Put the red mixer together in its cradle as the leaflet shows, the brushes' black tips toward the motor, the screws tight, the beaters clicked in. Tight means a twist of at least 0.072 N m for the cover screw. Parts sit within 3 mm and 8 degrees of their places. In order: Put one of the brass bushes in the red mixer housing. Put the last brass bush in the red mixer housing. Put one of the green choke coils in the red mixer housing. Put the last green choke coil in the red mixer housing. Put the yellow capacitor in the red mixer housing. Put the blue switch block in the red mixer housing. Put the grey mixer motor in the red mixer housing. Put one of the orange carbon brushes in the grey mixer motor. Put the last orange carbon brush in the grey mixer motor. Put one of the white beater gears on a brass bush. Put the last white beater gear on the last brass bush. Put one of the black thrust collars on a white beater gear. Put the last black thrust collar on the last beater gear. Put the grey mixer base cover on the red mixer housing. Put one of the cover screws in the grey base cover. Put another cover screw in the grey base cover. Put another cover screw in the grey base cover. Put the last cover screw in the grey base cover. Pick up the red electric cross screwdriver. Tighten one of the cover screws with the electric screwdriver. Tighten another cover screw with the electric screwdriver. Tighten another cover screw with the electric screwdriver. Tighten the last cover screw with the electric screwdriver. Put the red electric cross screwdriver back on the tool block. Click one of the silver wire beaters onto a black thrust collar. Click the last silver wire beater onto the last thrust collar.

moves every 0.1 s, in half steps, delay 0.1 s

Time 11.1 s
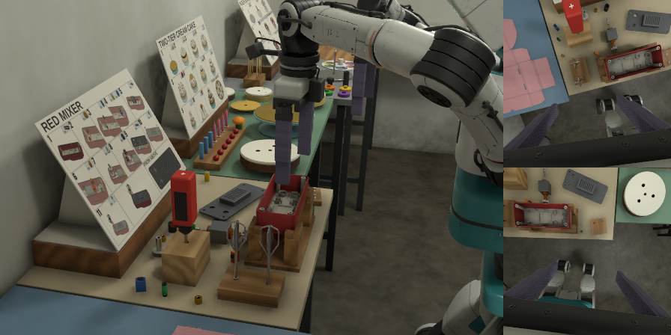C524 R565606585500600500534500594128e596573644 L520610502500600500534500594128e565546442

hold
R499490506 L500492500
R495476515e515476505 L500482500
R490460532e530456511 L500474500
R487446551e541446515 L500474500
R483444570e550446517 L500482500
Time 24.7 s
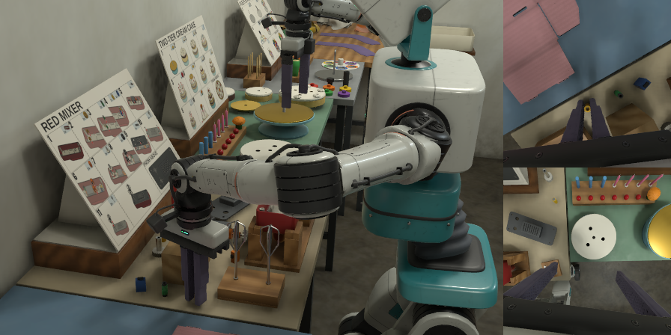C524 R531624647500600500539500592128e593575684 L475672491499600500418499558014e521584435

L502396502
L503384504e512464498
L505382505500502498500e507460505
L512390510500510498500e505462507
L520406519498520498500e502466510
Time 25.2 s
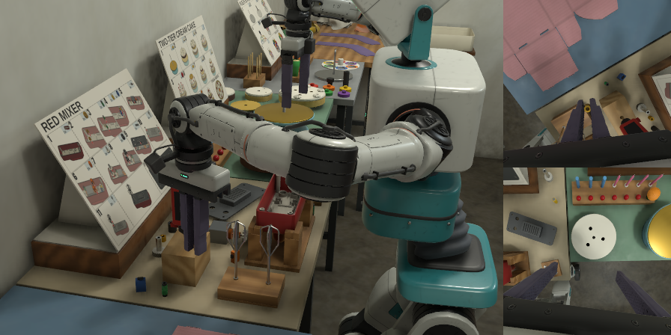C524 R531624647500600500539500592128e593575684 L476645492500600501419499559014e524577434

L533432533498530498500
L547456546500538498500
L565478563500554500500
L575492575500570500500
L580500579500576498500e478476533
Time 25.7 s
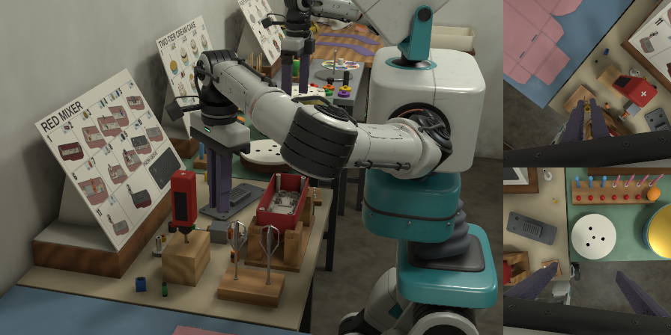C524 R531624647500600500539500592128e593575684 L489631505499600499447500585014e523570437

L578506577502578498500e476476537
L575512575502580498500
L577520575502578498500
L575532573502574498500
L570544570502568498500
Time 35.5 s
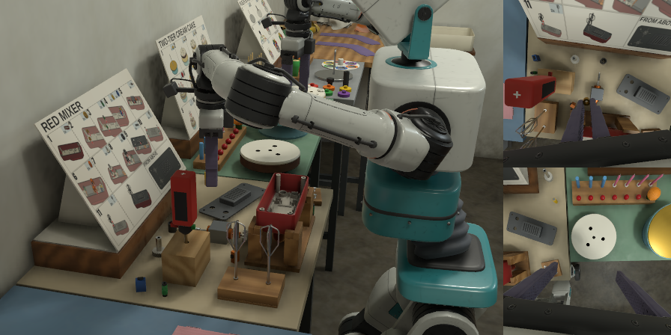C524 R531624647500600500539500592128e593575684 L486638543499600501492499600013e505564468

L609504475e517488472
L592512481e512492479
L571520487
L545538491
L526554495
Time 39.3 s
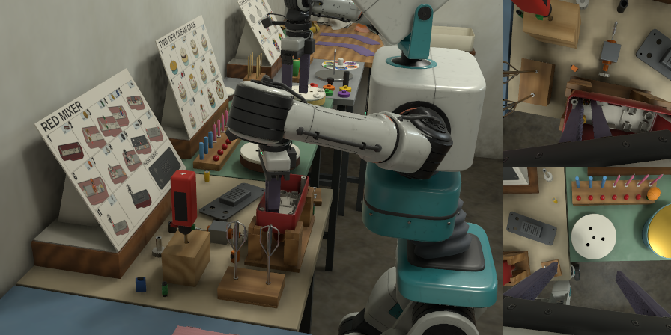C524 R531624647500600500539500592128e594574684 L513658537500600500489500599018e504570465

hold
L500494500
L500476500
L500452500
L500426500
L500406498
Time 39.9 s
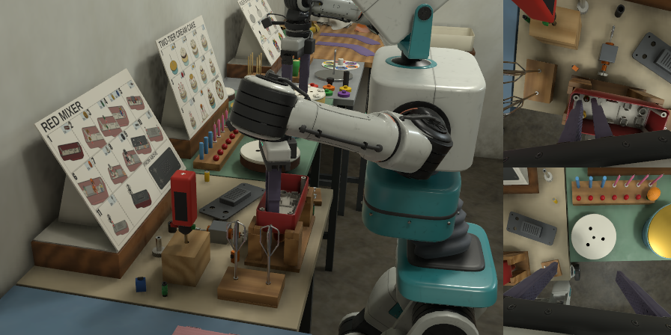C524 R531624647500600500539500592128e594574684 L513650537500600500489500599018e505568464

L499392496e528454487
L501386494e530454488
L504386487e530460484
L505396475500500500504e532468478
L508414458
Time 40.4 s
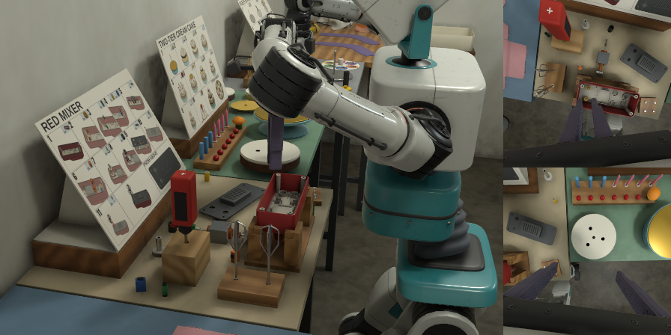C524 R531624647500600500539500592128e594574684 L513621535500600501489499599018e512557460

L513434439
L517450417498500498500
L516466399498504498500
L511482388498510500500
L504492383498516502500
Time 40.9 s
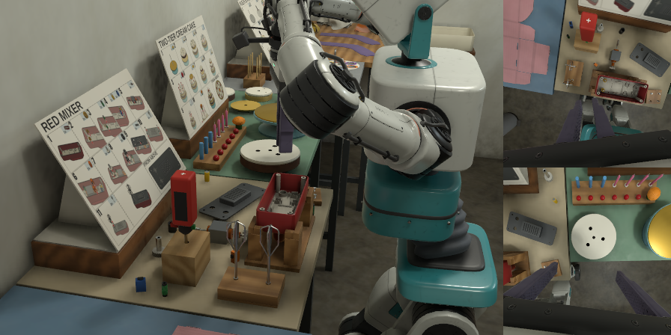C524 R531624647500600500539500592128e594574684 L517605511499600501492499600022e526561439

L491498386499522504500e558560428
L474500395497526505505e550556444
L453502413497526505500e542540462
L433502435497526505503e528518478
L415502457499528504500e506502497
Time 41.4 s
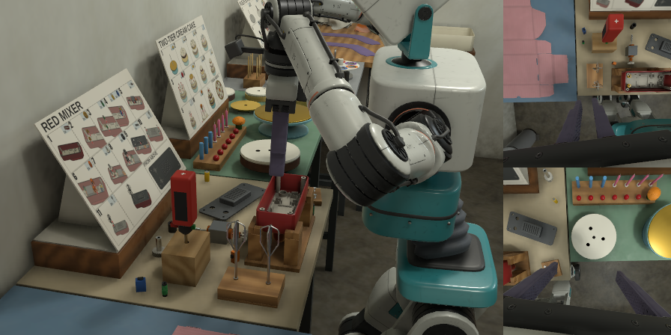C524 R531624647500600500539500592128e594575684 L510605487496600502512499599022e538573426

L400502478499532506500
L387504503500536508500
L382510522500538508500
L384518534500540508500
L391530539502540510500e454484539
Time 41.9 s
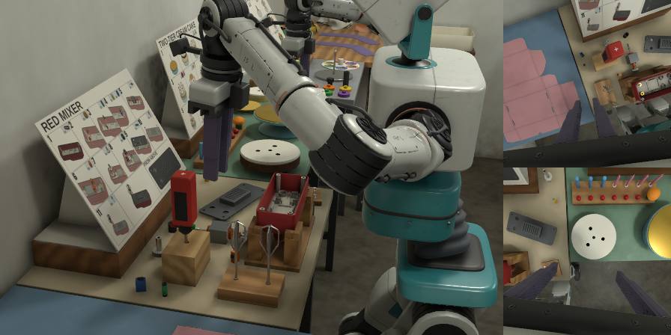C524 R531624647500600500539500592128e594574684 L483606486493600505543499590025e532572429

L407546538504536509500
L425564533503534507505
L444586525503534507500
L459604518503536507500
L476614513503536507500
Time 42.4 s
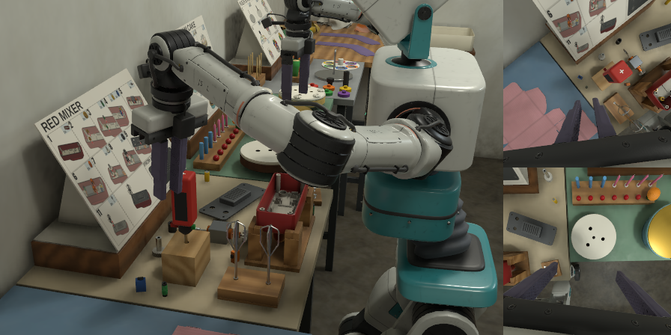C524 R531624647500600500539500592128e594574684 L463622494491599511571499570025e522573437

L485618509505532507500e503540485
L493620505505530505497e504538487
L496618503505526503500e500536492
L500614502503522504500
L500598502503516504500
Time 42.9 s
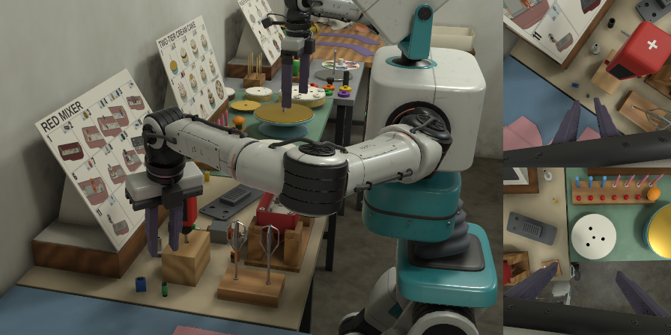C524 R531624647500600500539500592128e594574684 L460654496492598517588499548030e522583434

L500572500502508502500
L500544500500504502500
L500520500
L500506500500500500500
L500500500
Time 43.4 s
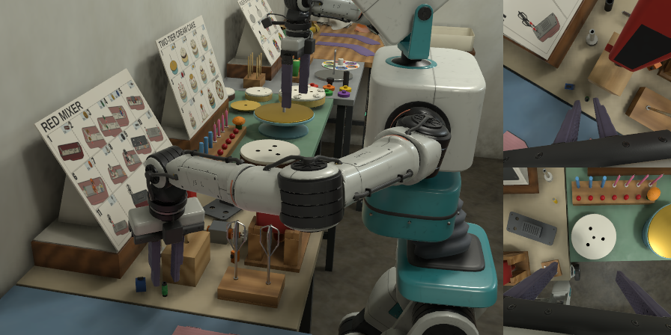C524 R531624647500600500539500592128e594574684 L460668496491598519591500542027e521589434

hold
L500502500
L500514500
L500524500
L500526500
L500522500
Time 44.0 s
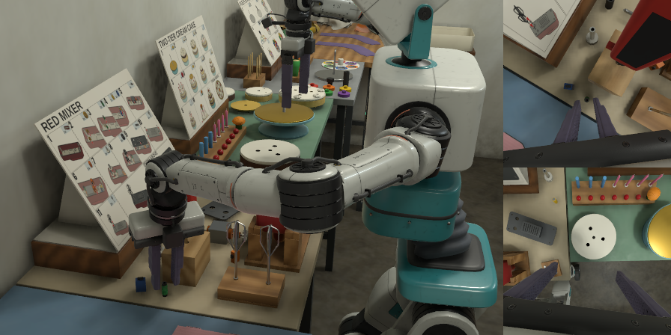C524 R531624647500600500539500592128e594574684 L460671496492598519591500542027e521590434

hold
hold
L500500500500500500472
hold
hold
hold
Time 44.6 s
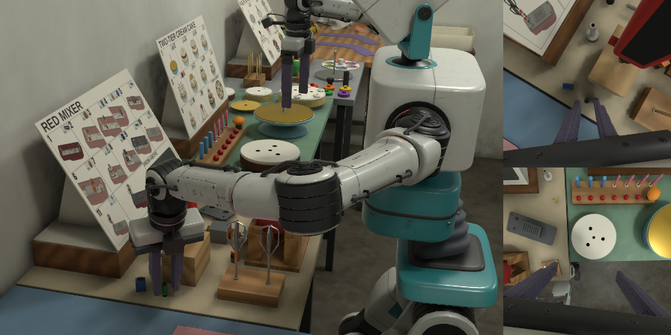C524 R531624647500600500539500592128e594574684 L460673496491598519591500542017e520591435

hold
hold
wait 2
L500478500500498500500
L502452500500496500500
L506424499500488500500e513472492
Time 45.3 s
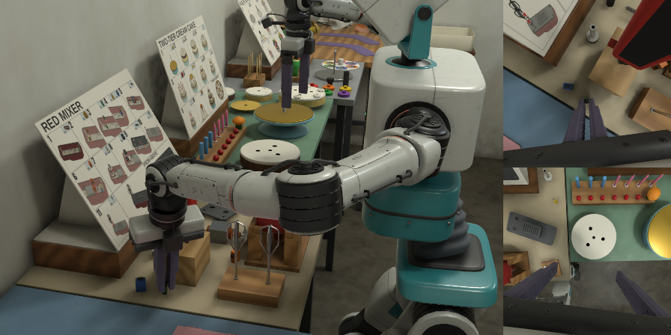C524 R531624647500600500539500592128e594574684 L460670496491598519590500543009e521590434

L514406497500480500500
L528396497500474500500
L542396496500468498500
L556402495500462498500
L571410497500460498500
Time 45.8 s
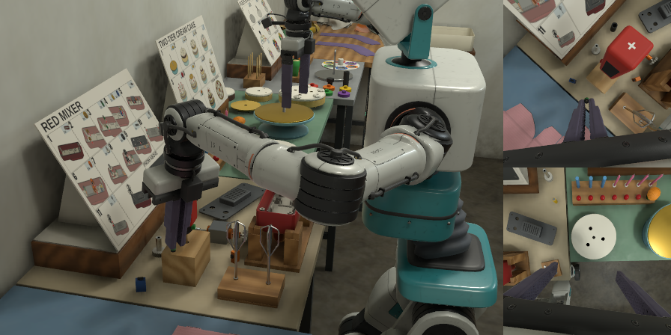C524 R531624647500600500539500592128e593574684 L469641495485598516575501566009e529583429

L584422500500458498500
L593434505502456498500e530482486
L598446514501458496500
L600456524499460496500
L593472539499464496500
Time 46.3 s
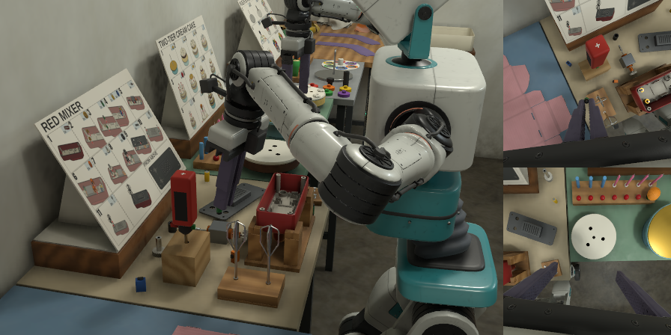C524 R531624647500600500539500592128e593574684 L491625497481598510547500588009e535580425

L582488558499470496500
L567502577501474496500
L552514594502480498500e442430572
L538526607502488498500
L527534611
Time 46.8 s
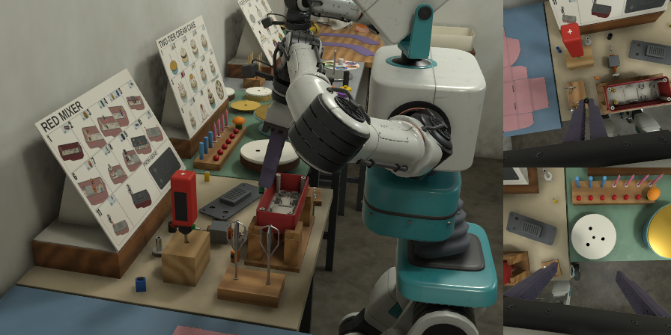C524 R531624647500600500539500592128e593574684 L510625519479598504523501597009e522563442

L516548607
L510558598
L507568580e454496592
L503574558
L500566533
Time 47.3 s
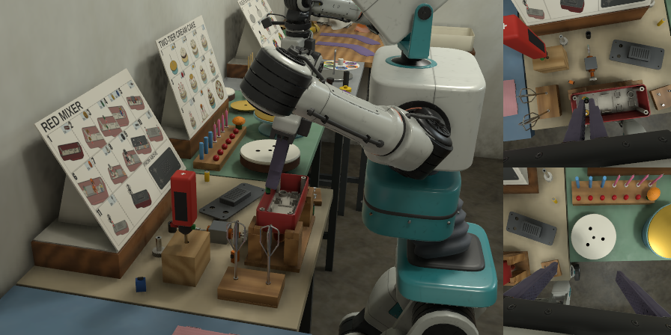C524 R531624647500600500539500592128e593574684 L512639541480598504523501597009e510558464

L501550514
L503528504
L502510502
hold
hold
hold
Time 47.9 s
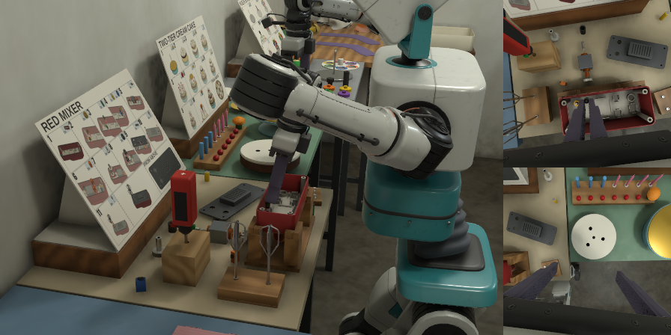C524 R531624647500600500539500592128e594574684 L512647544480598505523500597009e505562471

L500502500
hold
L498504502
L498506502
L500510500
L500510500
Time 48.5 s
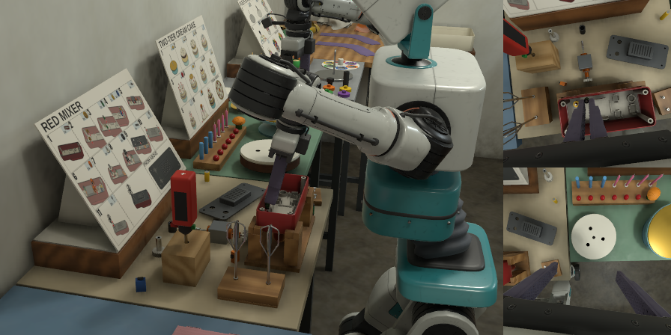C524 R531624647500600500539500592128e594574684 L512649544480598505523500597009e505563471

L500510500
L500510500
L500510500
L500510500
L500510500
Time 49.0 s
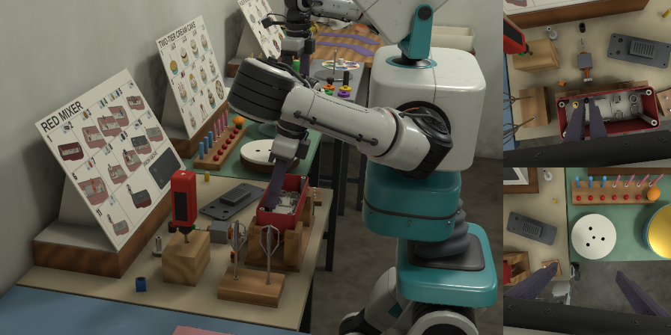C524 R531624647500600500539500592128e594574684 L512651544480598505523500597009e504564472

L500510500
L500510500
L500508500
hold
L500504500
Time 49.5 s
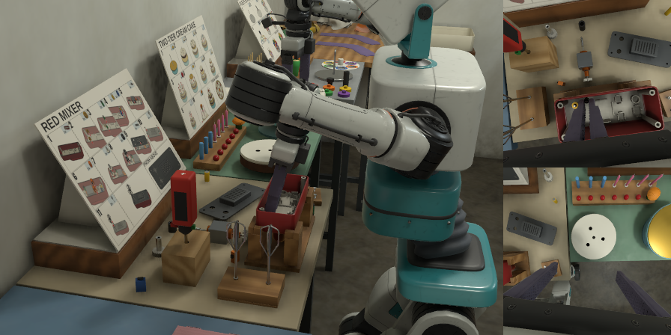C524 R531624647500600500539500592128e594574684 L512653544480598505523500597009e503565472

hold
hold
L500500500
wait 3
L500500500500500500515
L500500500500500500506
hold
hold
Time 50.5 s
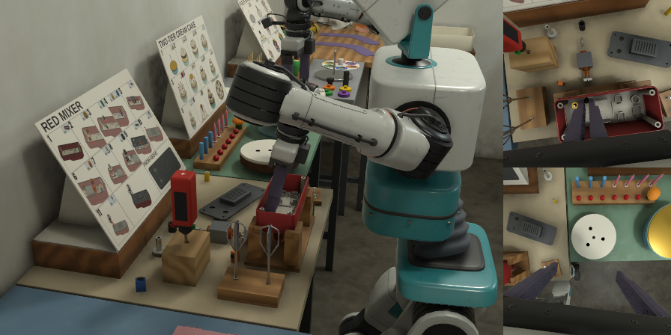C524 R531624647500600500539500592128e594574684 L512653544480598505523500597009e503565472

hold
hold
L500494500
L500478500500502500500
L503460504500506498500
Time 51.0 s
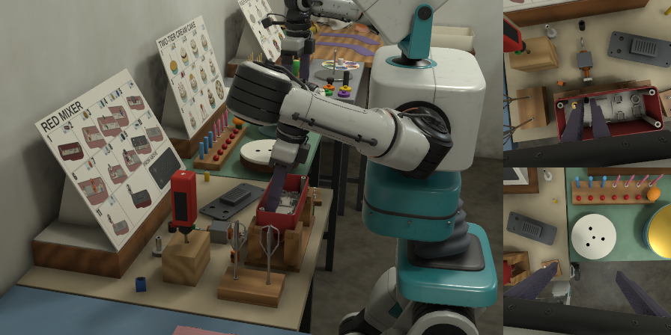C524 R531624647500600500539500592128e594574684 L512653544480598505523500597015e503565472

L508452511497514496500
L519454527497524494504
L536460552497538493500
L548468570494550489505
L556478579491562485500e488496588
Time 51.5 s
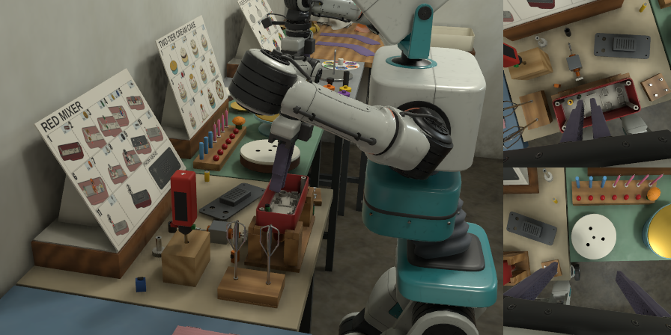C524 R531624647500600500539500592128e593574684 L516641550485599507541500591015e505560475

L556486581489568486504
L555494577488570488500
L555500575488572490503
L552502572486572490500
L545508565486566492500
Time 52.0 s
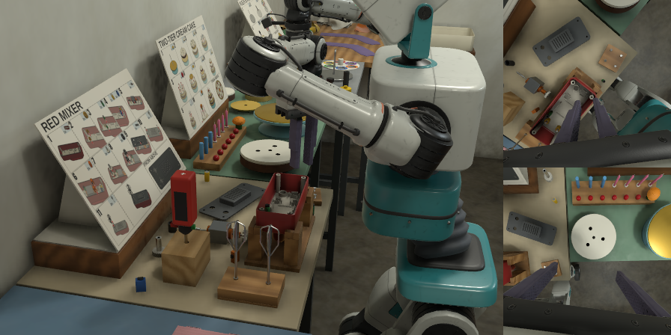C524 R531624647500600500539500592128e593574684 L533638573500600498590501543027e503564509

L537520554489556496500e523518589
L526540540489552498500
L514564522488554500500
L506584511488554502504
L501594504490550502500
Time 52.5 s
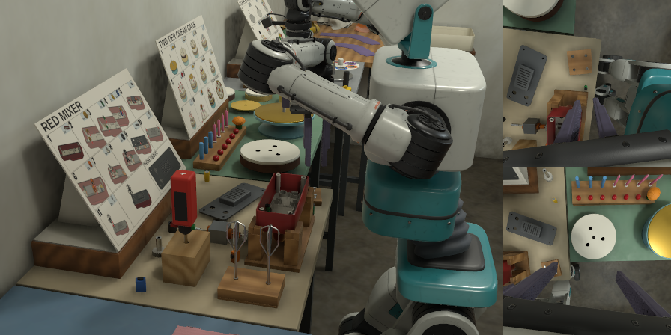C524 R531624647500600500539500592128e593574684 L540649584499599485600500490027e508573529

L500588500492540501500e508540533
L498568500496524503500
L498542500498510502497
L500520500
L500504500
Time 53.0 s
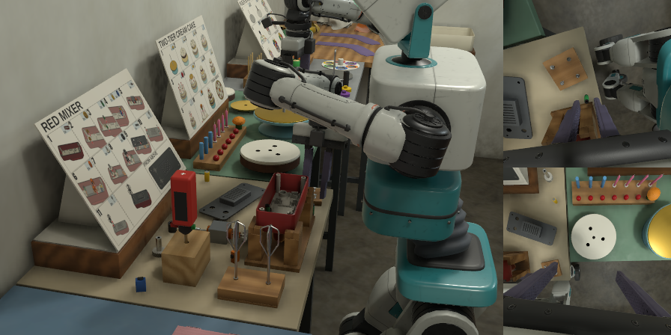C524 R531624647500600500539500592128e594574684 L540667584493598480594500465031e509581535

L500500500502500500507
hold
hold
hold
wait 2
L498512500
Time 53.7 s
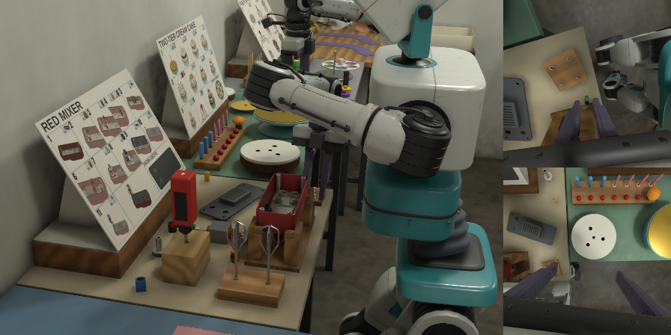C524 R531624647500600500539500592128e594574684 L540667585493598481594500465028e509581535

L498524502e499524504
L500528502e496534503
L500524500e496532501
L498514500500500502500
hold
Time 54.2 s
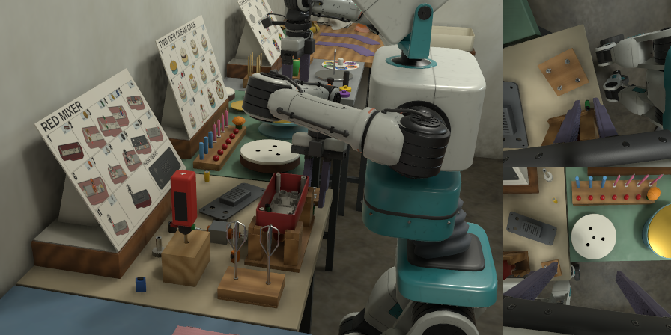C524 R531624647500600500539500592128e594574684 L540673585493598480594500466028e508586535

hold
L500500500500500500472
hold
hold
hold
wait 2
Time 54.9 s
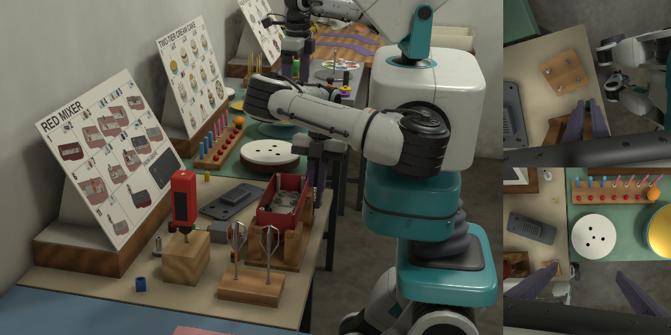C524 R531624647500600500539500592128e594574684 L540673585493598481594500466009e509587535

hold
hold
L500476500
L500450500
L500422500
L500402498
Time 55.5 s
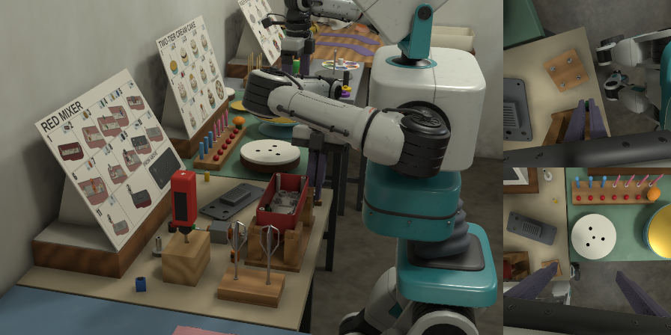C524 R531624647500600500539500592128e594574684 L540666585493598481594500466009e508584535

L495390497
L491390496498498498500e505444483
L482406489498484498500
L470428483498468500500
L452454470500454500500
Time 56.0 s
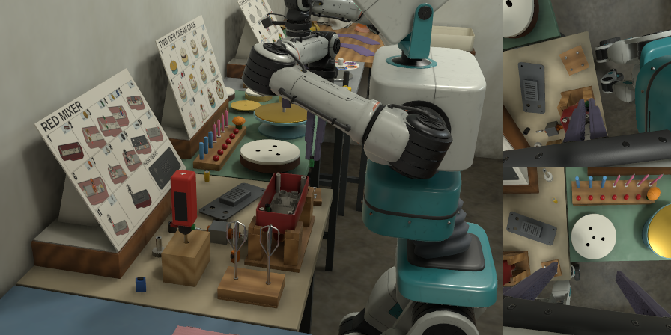C524 R531624647500600500539500592128e594574684 L536637583495598480597500477009e508570528

L440474461500442500500
L437488449500432500500
L446496441498426500500e475494421
L459502434498424500500e480490416
L471502432500424500500
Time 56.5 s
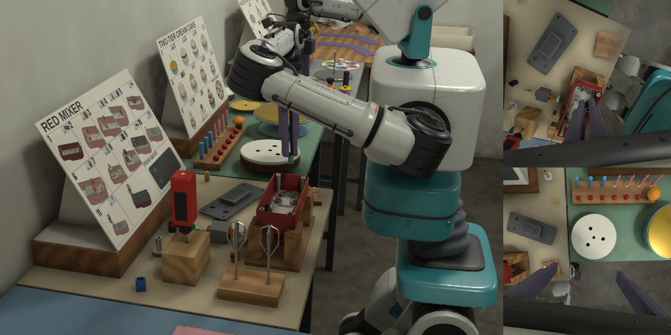C524 R531624647500600500539500592128e594574684 L522634570507598480594500533009e502568512

L482506428500424500500
L492512424498424498500
L506518422498426498500
L514524422500432500500e511502394
L516532434500444500500e514504412
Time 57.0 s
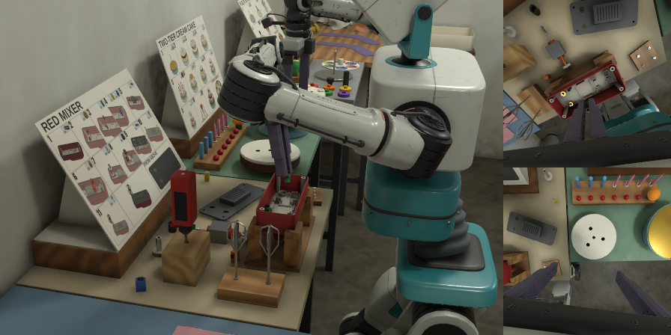C524 R531624647500600500539500592128e594574684 L521638548518598491545500589009e501568479

L516538454500458498500
L510542476498474498500
L502540491498486500500
L500524500
L500508500
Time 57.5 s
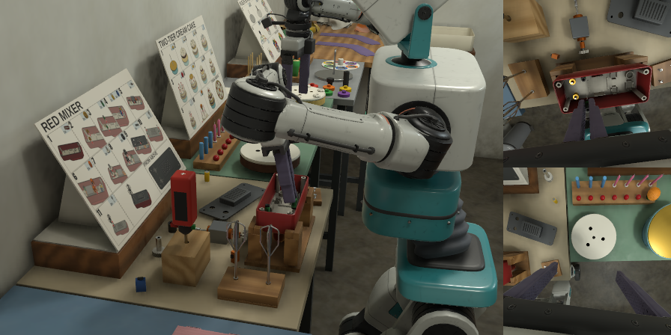C524 R531624647500600500539500592128e594574684 L523647541520598495523500597009e502571470

hold
hold
L498500500
L498502500
L498504500
L498506500
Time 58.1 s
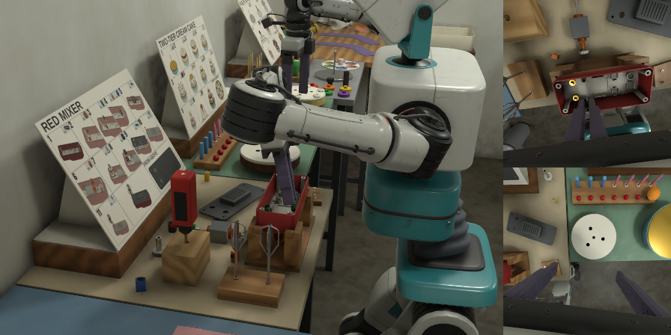C524 R531624647500600500539500592128e594574684 L523648541520598495524500597009e501572470

L500508500
L500508500
L500510500
L500510500
L500510500
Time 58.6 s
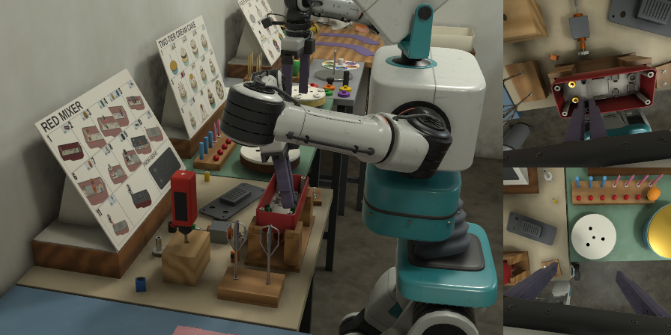C524 R531624647500600500539500592128e594574684 L522650541520598495524500597009e501573471

L500510500
L500510500
L500510500
L500510500
L500510500
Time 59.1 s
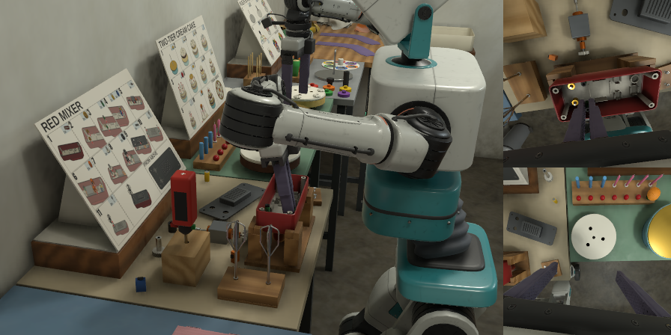C524 R531624647500600500539500592128e594574684 L522653541520598495524500597009e500574471

hold
L500502500
hold
hold
L500502500500500500514
L500502500500500500506
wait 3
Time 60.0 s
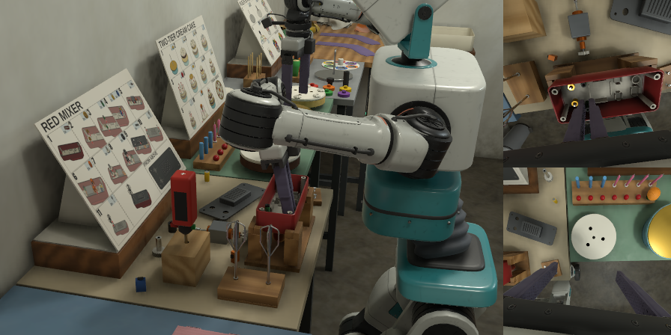C524 R531624647500600500539500592128e594574684 L522654541520598495524500597015e500575471

hold
R491504498 L500490500
R474514493500502500500 L498472500
R453526487500508500494 L486458492
R431538478500512500500 L468454482502500502500
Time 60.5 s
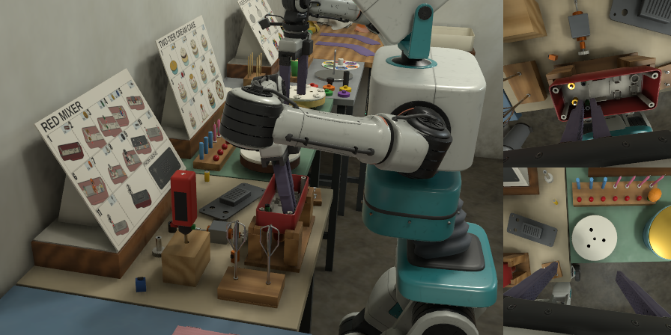C524 R528625647500600500539500592128e591574684 L522651541520598495524500597015e501574471

R416546473500516500464 L449456467503500504503
R409550470500518502500e419482472 L431460450501500506500e526486446
R407552471498522502460e418488467 L425464435502500510509
R405552471498524502460e418496463 L427466424502500512500
R407554471500526502460 L435468417502500512505
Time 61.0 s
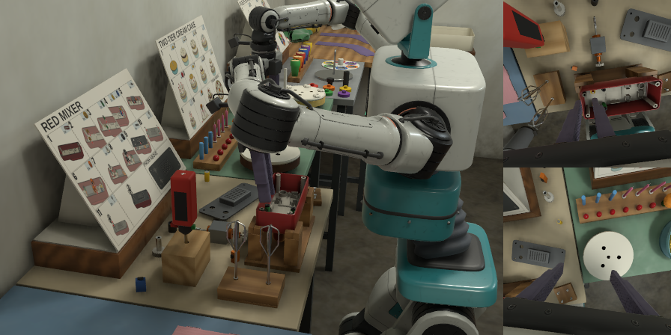C524 R504639639501600500555500583081e566569675 L506639528514599498524499597024e509571454

R407558473501526504460 L444468411500500512500
R410560474501524504479 L456468405500500512500
R412562474500522502500 L469468400500500510500
R420566474500520502500 L483468399502500510500
R433566478501516504500 L496468405501500508500
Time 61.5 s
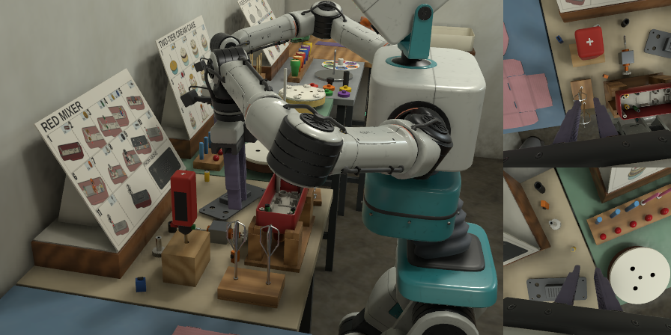C524 R480655631502600500572499569032e544576661 L494630503504600500524499597029e524577434

R453558487501510504500 L506474422499500506504e555516455
R475548495 L508480444e539510470
R490534500498502502500 L506488466e521508484
L502496487498500500497e507502495
R500502500 L500498498
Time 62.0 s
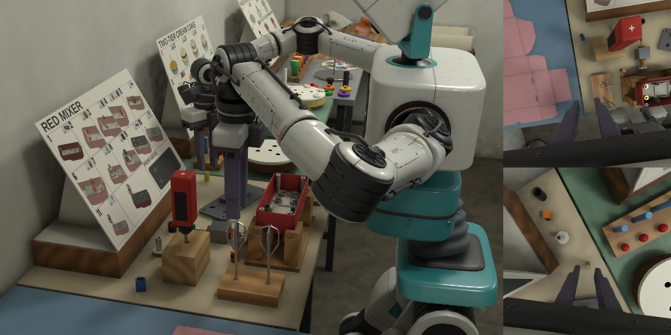C524 R471668629500600500577500564032e539582656 L495624487500600501524499597033e534580426

hold
hold
hold
hold
hold
R501508504
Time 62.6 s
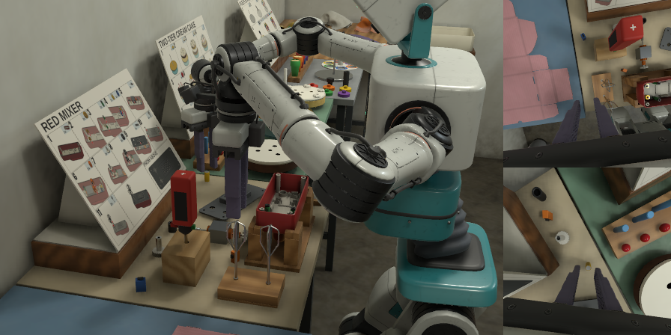C524 R471668629500600500577500564032e539582656 L495624487500600500524500597030e534580426

R501518506
R501524506
R498526502
R500522500
R500514500
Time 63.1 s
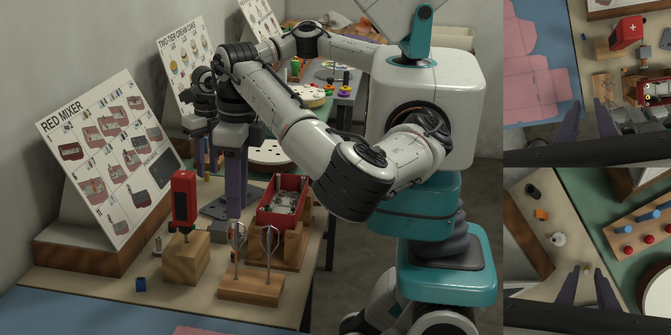C524 R471674630500600500577500564032e538585656 L495624487500600500524500597030e534580426

R500506500
hold
hold
R500500500502500500468
hold
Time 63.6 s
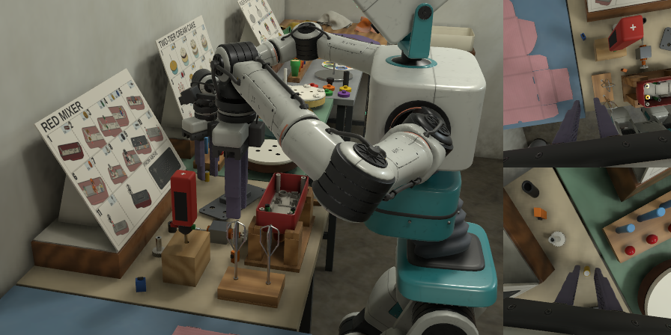C524 R471675630500600500577500564032e538586656 L495624487500600500524500597030e534580426

hold
hold
hold
hold
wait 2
R500478500
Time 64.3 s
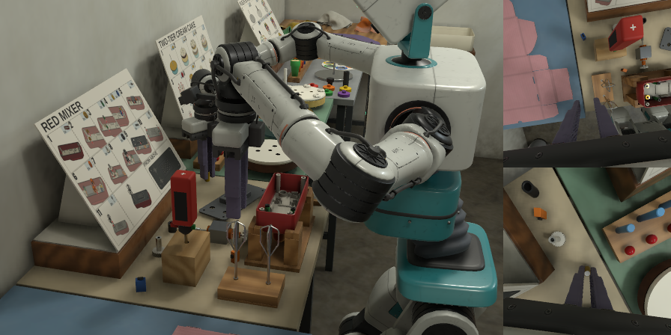C524 R471675630500600500577500564013e538586656 L495624487500600500524500597030e534580426

R500452500
R503424495e511458502
R508408490e514448501
R522406476500502500500e517448503
R537414456e519452505
